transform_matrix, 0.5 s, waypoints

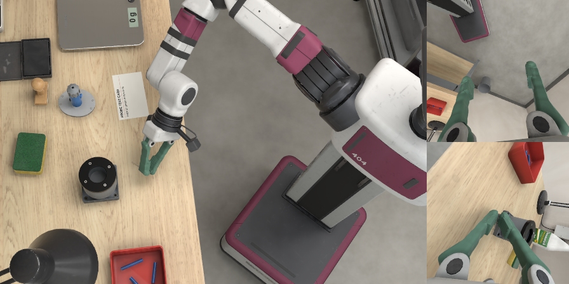R 357 -413 66, 70 16 -70, 70 -35 62, 3. L 271 287 262, 0 0 -100, 0 100 0, 100. Camera 675 -157 1354, -34 -13 -93, -60 79 11
right matrix: 0.145 0.700 0.699 0.357 0.924 -0.349 0.158 -0.413 0.355 0.623 -0.697 0.066; gripper: 0.003
left matrix: -1.000 0.000 0.000 0.271 0.000 1.000 0.000 0.287 0.000 0.000 -1.000 0.262; gripper: 0.100

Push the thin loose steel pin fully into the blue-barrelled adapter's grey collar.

right matrix: 0.405 0.273 0.872 0.357 0.669 -0.739 -0.079 -0.469 0.623 0.616 -0.482 0.088; gripper: 0.000
